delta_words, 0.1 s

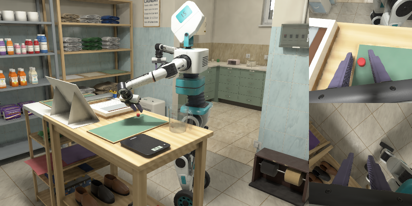R 44 395 2372, 1 100 0, 100 -1 -3, 34. L -107 517 1706, 32 71 63, 89 0 -46, 38. Base. Camera 572, 0 26 96, 100 -1 0

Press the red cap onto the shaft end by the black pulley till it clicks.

R right 0 L down 22 tipaway 0
